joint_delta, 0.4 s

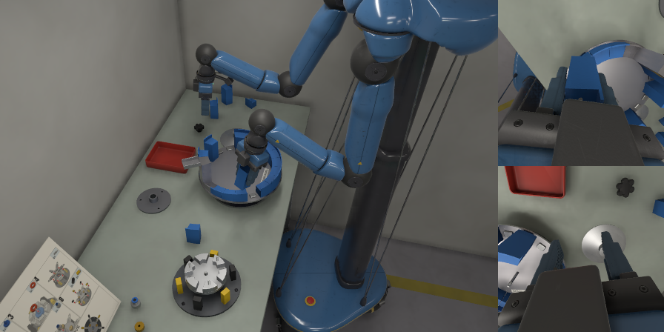R joints 3 16 101 0 -113 -4, 528 -237 207, 7 0 -100, 1 -100 0, 56. L joints -11 -9 133 0 -112 51, 384 159 218, 20 -4 -98, 64 -75 16, 39. Torso joints 842. Base. Camera 418 1129 1159, -3 -73 -68, -100 3 2

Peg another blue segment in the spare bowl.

R593535370496558593500 L501499501500500499490 B500500500
